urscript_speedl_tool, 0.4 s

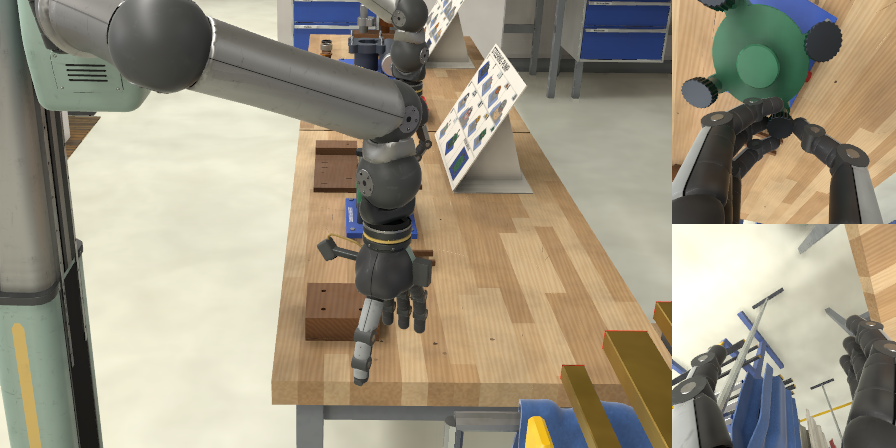R 70 615 994, 1 100 2, 44 -3 90, 122, tips 0 -71 144, 23 69 147, 0 69 147, -23 69 147. L 152 655 1774, 0 100 -1, 94 0 34, 21, tips 0 17 144, 23 -10 144, 0 -23 147, -23 -10 144. Base. Camera 806, 1 41 91, 100 -1 0

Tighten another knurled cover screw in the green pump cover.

speedl(in_tool([-0.001, -0.001, 0.001, 0.00, 0.00, 0.00]), a=5) # right
rq_move(7) # right
set_thumb([0.000, 0.000, 0.000]) # right
set_index([0.000, 0.000, 0.000]) # right
set_middle([0.000, 0.000, 0.000]) # right
set_ring([0.000, 0.000, 0.000]) # right
speedl(in_tool([-0.002, -0.001, -0.002, 0.00, 0.02, 2.06]), a=5) # left
rq_move(242) # left
set_thumb([0.000, 0.016, 0.008]) # left
set_index([0.000, -0.006, 0.001]) # left
set_middle([0.000, -0.012, 0.004]) # left
set_ring([0.000, -0.006, 0.001]) # left
set_base([0.000, 0.000, 0.000])
